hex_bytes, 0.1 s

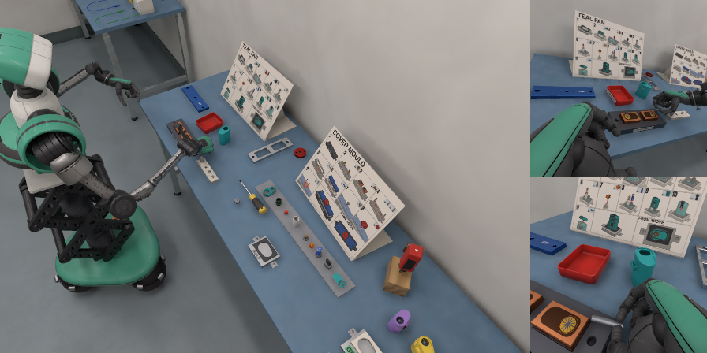R -284 1213 1164, -32 85 41, 79 0 61, 0, tips 18 35 106, 19 56 108, 7 44 68, -10 41 60, -22 40 55. L -599 1089 1328, 37 58 -73, -89 0 -45, 30, tips 15 -16 125, 15 -78 125, 6 -44 75, -10 -40 66, -22 -39 60. Base. Camera 1237, 1 77 63, 100 -1 0

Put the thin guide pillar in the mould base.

800800800800800800F968007F28017FF80E7FC800800800800800800800800800800800800800800800AEC800800800800800800800800800800800800800800800800800800
